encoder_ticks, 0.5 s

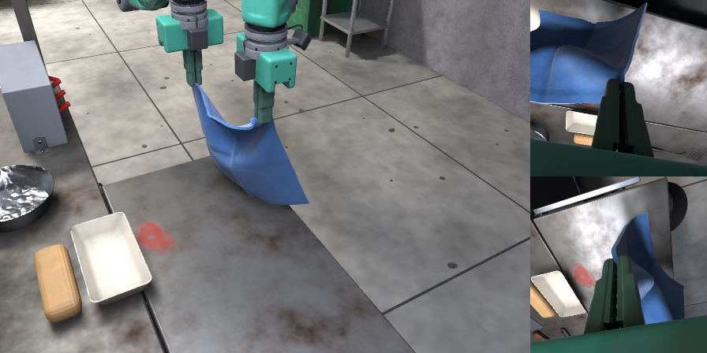R joints -46 30 29 59 105 165 105, 410 186 1148, 0 0 -100, -71 71 0, 2. L joints 13 2 78 34 116 153 57, 515 359 1162, 0 0 -100, 71 71 0, 3. Torso joints 453. Base. Camera 1133 538 1561, -75 -21 -62, -29 96 3
1527,2389,2382,2718,3240,3926,3248,2,2201,2070,2936,2440,3367,3784,2701,3,453,0,0,2048

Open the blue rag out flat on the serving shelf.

1527,2389,2382,2718,3240,3926,3247,0,2201,2070,2936,2439,3367,3785,2700,0,453,0,0,2048
